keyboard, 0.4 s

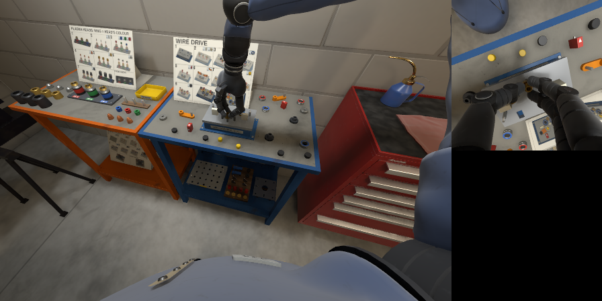R 10 425 549, -8 99 7, -77 -10 63, 3, tips 0 -14 176, 15 10 178, -15 12 178. Base. Camera 535, 0 77 63, 100 0 0

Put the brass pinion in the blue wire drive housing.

> f1 s1 x3 middle 0 1 0
